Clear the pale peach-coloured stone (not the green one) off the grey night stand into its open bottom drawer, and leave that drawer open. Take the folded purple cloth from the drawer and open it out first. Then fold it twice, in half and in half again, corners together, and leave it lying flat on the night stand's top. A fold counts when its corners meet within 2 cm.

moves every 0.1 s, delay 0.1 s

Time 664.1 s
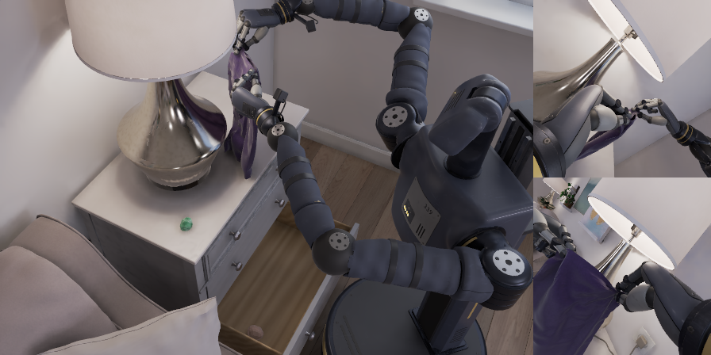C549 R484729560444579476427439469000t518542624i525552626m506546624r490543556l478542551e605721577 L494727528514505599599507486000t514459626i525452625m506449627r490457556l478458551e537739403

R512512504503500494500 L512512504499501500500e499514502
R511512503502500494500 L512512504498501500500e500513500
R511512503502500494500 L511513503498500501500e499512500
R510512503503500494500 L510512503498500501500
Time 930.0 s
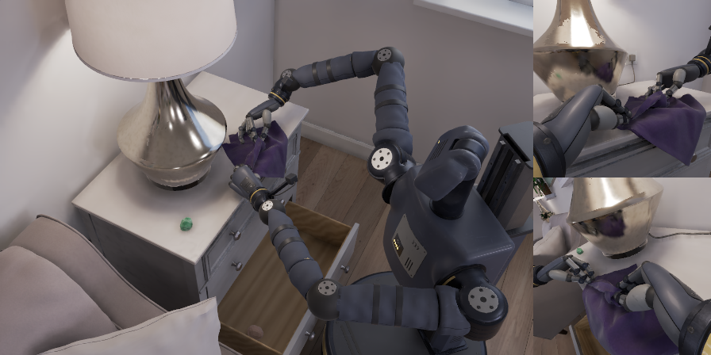C549 R497811555501562421400499498000t518543623i526552626m506545624r487598620l473605602e592754579 L489814525499563578575552459000t514458626i525452625m506448627r490457556l478458551e537789404

R499502500499500499500r498494503
R500503500497500499500
R501503500496499499500
R501503500496499498500r498497499
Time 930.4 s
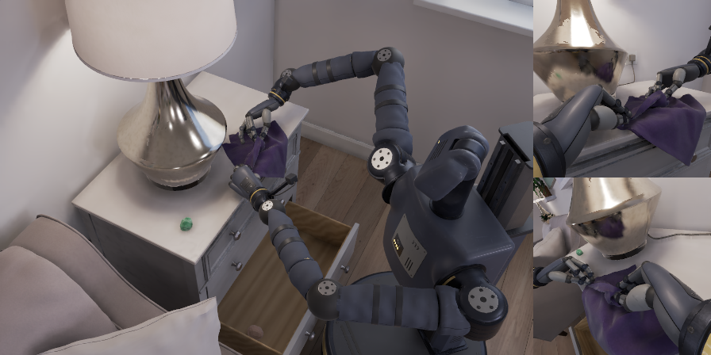C549 R497811556500561420400498499000t518543623i526552626m506545624r487595623l473605602e592755579 L489814525499563578575552459000t514458626i525452625m506448627r490457556l478458551e537789404

R500503499496500498500r498501498
R500503500495500498500r498504497
Rr498504497
hold
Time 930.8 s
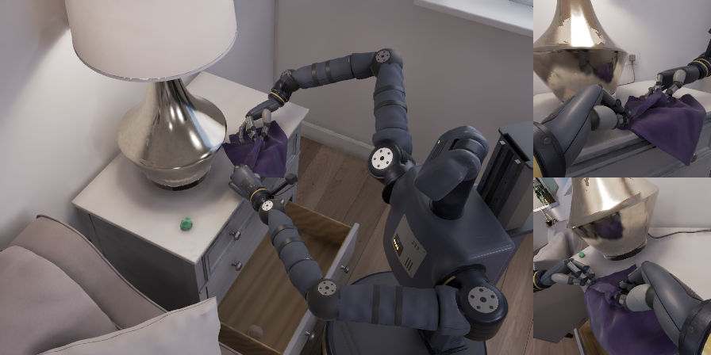C549 R497811556501556417400499498000t518543623i526552626m506545624r487596621l473605602e591756579 L489814525499563578575552459000t514458626i525452625m506448627r490457556l478458551e537789404

Rr498502500
Rr499500502
Rr500495503
Rr500494503
Rr499494503
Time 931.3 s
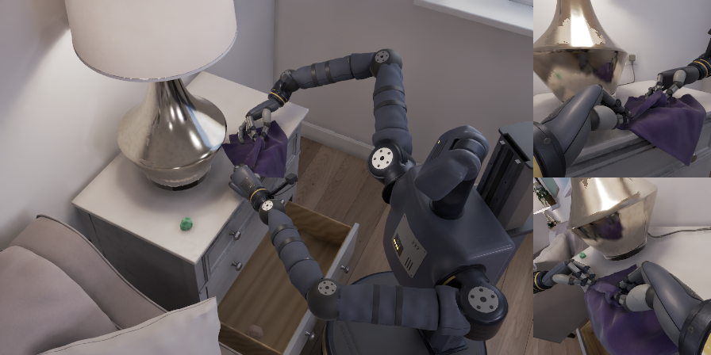C549 R497811556501555416400499498000t518543623i526552626m506545624r488598621l474605602e591757579 L489814525499563578575552459000t514458626i525452625m506448627r490457556l478458551e537789404

Rr499495502
Rr498496501
R500502499499500499500r497498499
R501503499498500499500r496502498
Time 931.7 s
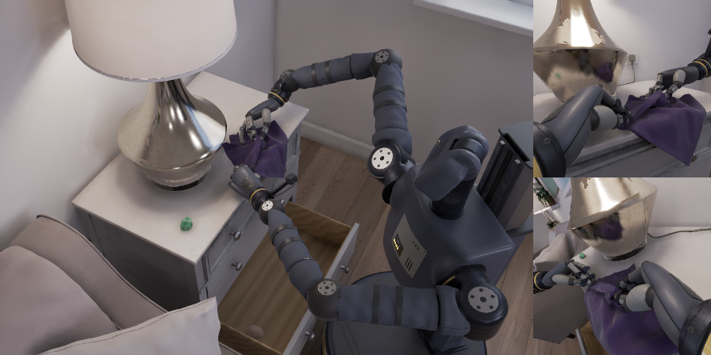C549 R497811556501555416400499498000t518543623i526552626m505545624r488595623l474605602e591757579 L489814525499563578575552459000t514458626i525452625m506448627r490457556l478458551e537789404

R501503500497499499500r496505497
R500503501497499499500r496505497
R499503501498500498500
R499503501498501498500r497503499
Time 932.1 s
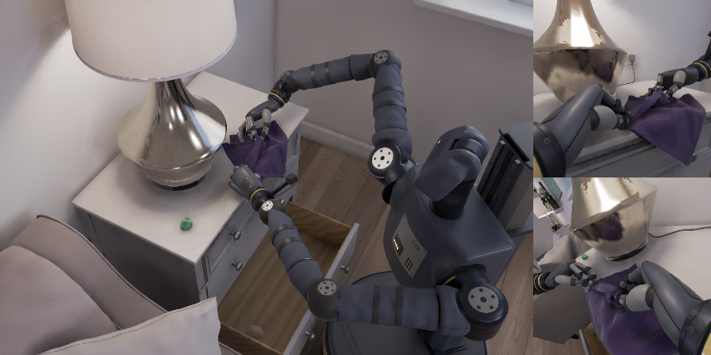C549 R497811556502552414400499497000t518543623i526552626m505545624r487598620l474605601e590758580 L489814525499563578575552459000t514458626i525452625m506448627r490457556l478458551e537789404

R500503501498500499500r498501502
Rr499496503
Rr499494503
Rr499494503
